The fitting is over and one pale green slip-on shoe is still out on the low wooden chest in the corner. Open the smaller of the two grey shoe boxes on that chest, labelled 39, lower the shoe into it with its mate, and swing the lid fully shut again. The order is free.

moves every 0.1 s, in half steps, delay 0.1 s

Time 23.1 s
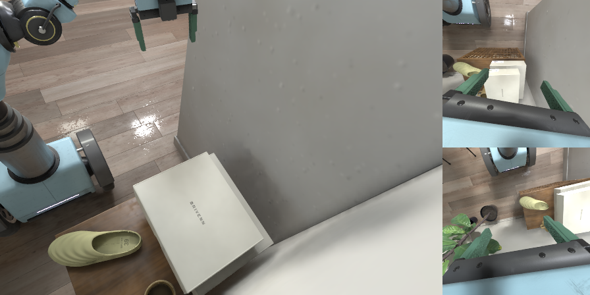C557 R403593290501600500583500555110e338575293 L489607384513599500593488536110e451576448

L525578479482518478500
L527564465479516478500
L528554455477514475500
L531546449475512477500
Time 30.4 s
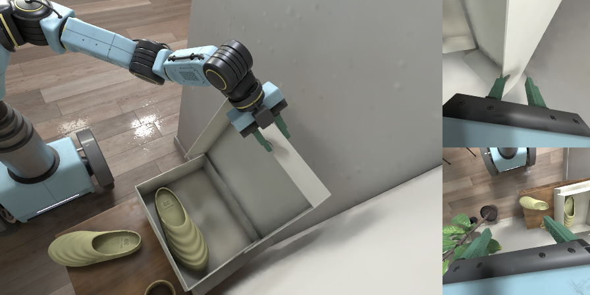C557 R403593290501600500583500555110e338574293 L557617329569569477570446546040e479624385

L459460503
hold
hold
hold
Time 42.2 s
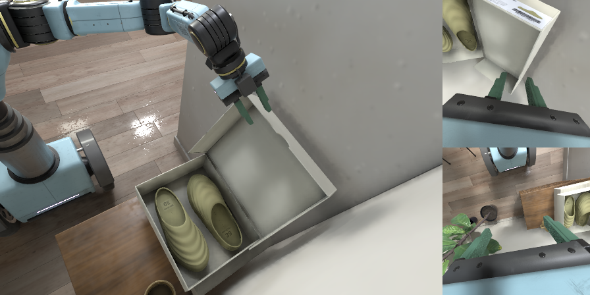C557 R403593290501600500583500555110e338575293 L547614344565572475573450547041e480610417

L506498500500500497497
hold
L500500500500500500500
hold
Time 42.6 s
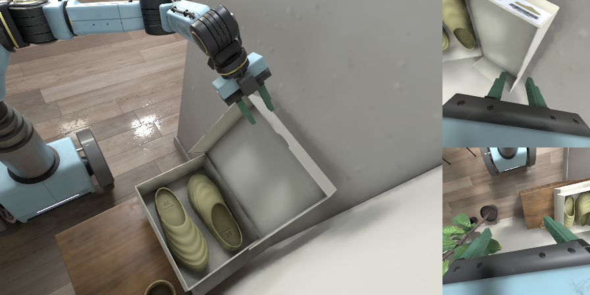C557 R403593290501600500583500555110e338575293 L548614344566571475572449547042e480610417

hold
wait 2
L522522494
L542542487
L541542489
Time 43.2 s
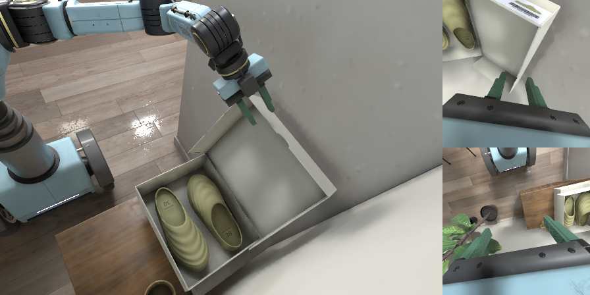C557 R403593291501600500583499555110e338575293 L550615344566571474572450547042e480610416

L527526492
L510510495
hold
L500502500
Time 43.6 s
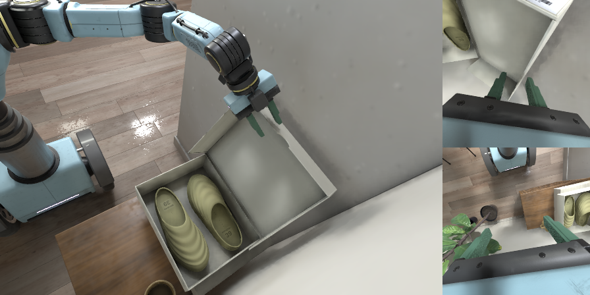C557 R403593291501600500583500555110e338575293 L556622342566571475572450547042e481612413

L501502501500500500477
L500500500
hold
hold
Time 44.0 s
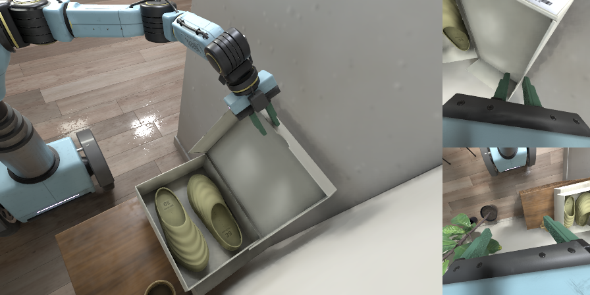C557 R403593290501600500583500555110e338575293 L556621342566570474572450547021e481612413

L497506497
L486502489
L470498480501500499500
L449496466504500496500
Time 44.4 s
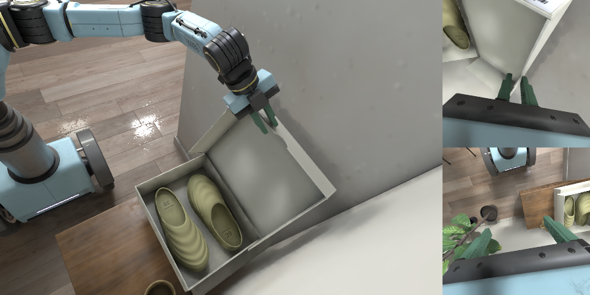C557 R403593291501600500583500555110e338575293 L555621341566570474572449548019e481612413

L435496455507500493500e500488486
L426502450511500488500e499490480
L425508449514500485500e499492475
L426516450514500483500e499494469
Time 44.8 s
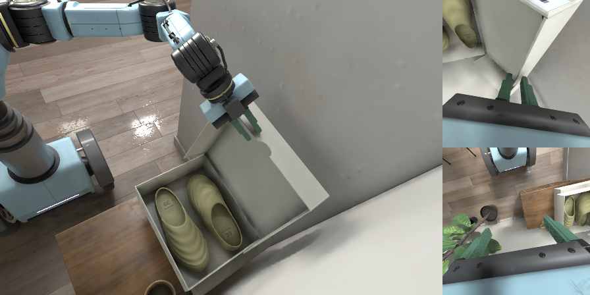C557 R403593291501600500583500555110e338574293 L544618334571567477568443546019e481610411

L428522451515500481500e497494465
L431530451515500481500
L432534453514500483504
L435536455514500483500
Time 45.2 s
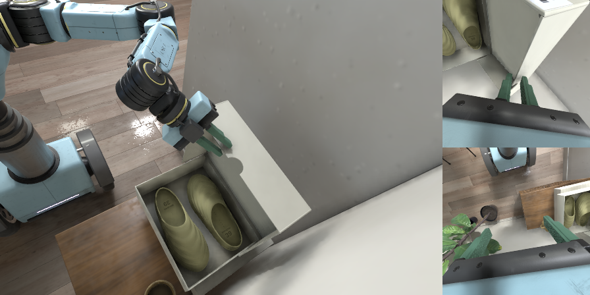C557 R403593290501600500583499555110e338575293 L525621322582555484557427538019e480609403

L439532457514500483513
L439536459515500481500
L439544459514500480518
L441550461511502480500e485510442
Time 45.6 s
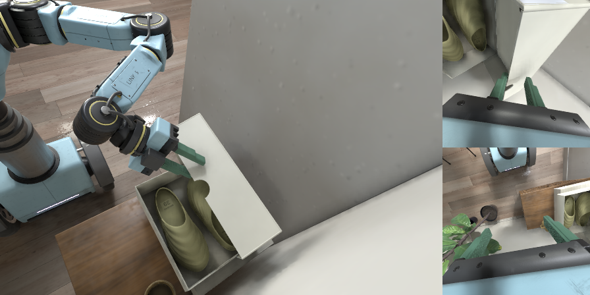C557 R403593290501600500583500555110e338574293 L513628313588546489547418531037e478610391

L446554463511504480523
L451560468509504484500
L457566470505504489524
L462570476504506490500
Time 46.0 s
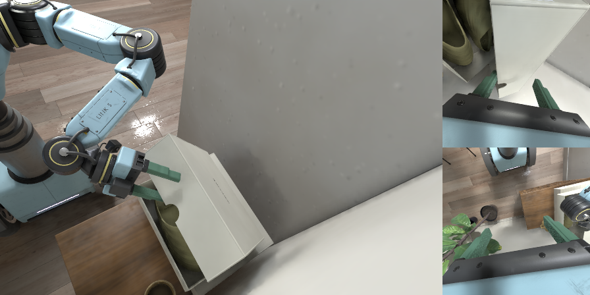C557 R403593291501600500583500555110e338574293 L500639305594533491534409523074e475614378

L470574480504506490522
L475576485504504493500e486538468
L481578488504504493500e488536475
L488580492501504496500e490540482
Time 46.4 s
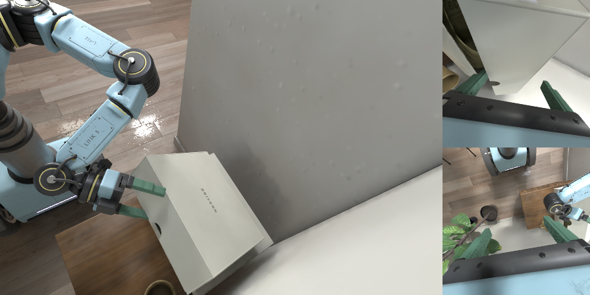C557 R403593290501600500583500555110e338574293 L492658300596526488527406518110e472623370

L494586497499504499500e491542486
L501586501499504499500
L506582503
L504572504
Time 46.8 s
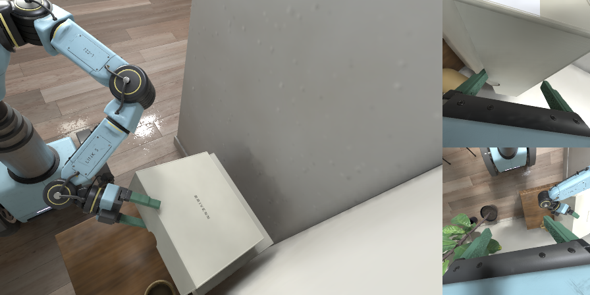C557 R403593290501600500583500555110e338575293 L490674298596523486525405517110e470632367

L503560503
L501546501
L501534501
L500522500
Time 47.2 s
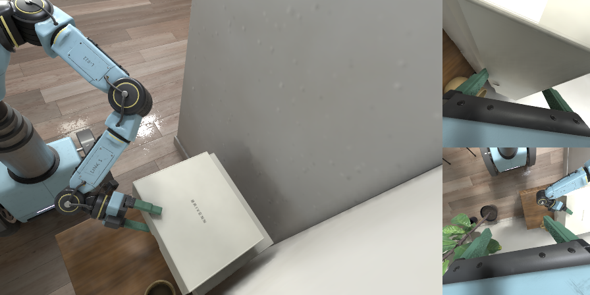C557 R403593290501600500583500555110e338575293 L491690299596523485525405517110e468641366

L496512499
L476502494
L454492490e485496478
L443478490
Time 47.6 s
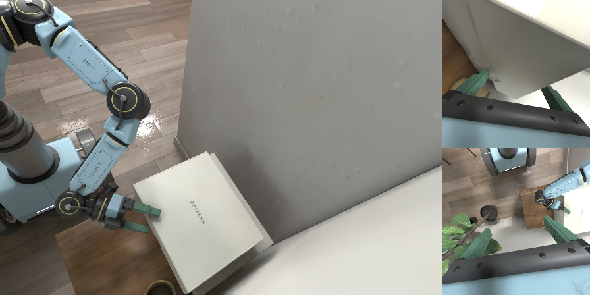C557 R403593291501600500583500555110e338575293 L489693298596523485525405517110e466643364

L438462493
L441446502e492470482
L444432507e486420468
Re500498500 L451432509500500500500e476390461
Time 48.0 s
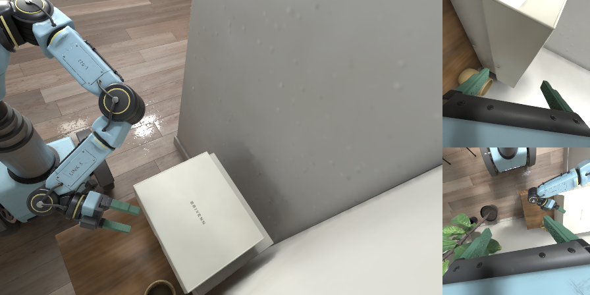C557 R403593290501600500583500555110e338575293 L476685298596523485526405517110e464639360

L458438510e471394467
L469456509e474428478
L482472505e484460488
L493488502e491478495
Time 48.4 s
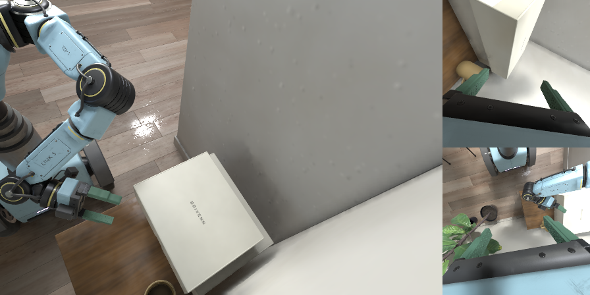C557 R403593290501600500583500555110e338575294 L467673299596523484526405517110e458619353

Le496490499
hold
L500498500
hold
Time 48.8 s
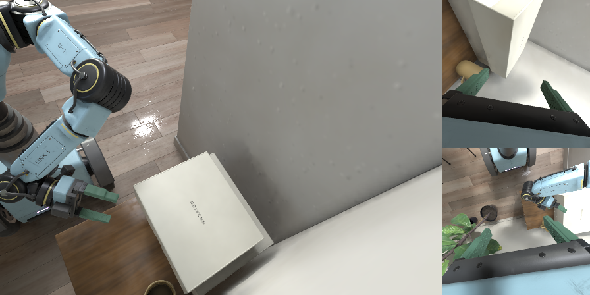C557 R403593290501600500584500555110e338575294 L465671300596523484526405517110e457616352

hold
hold
hold
hold
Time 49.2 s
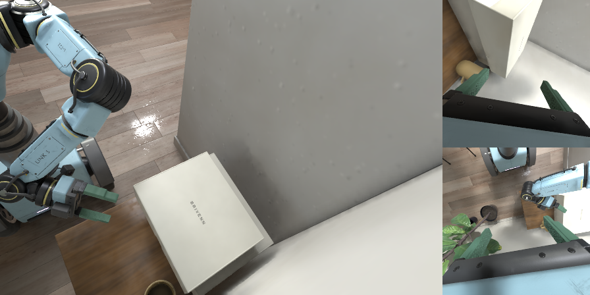C557 R403593290501600500583500555110e338575294 L465671300596523484526405517110e457616352

hold
hold
hold
hold
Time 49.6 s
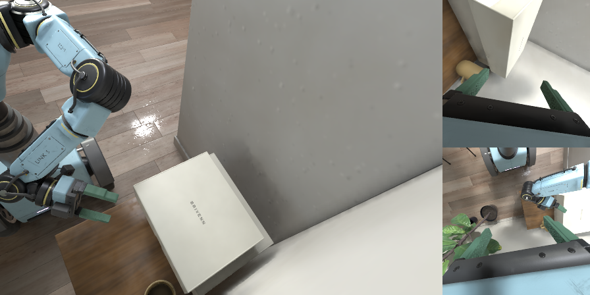C557 R403593290501600500583500555110e338575294 L465671300596523484526405517110e457616352

done
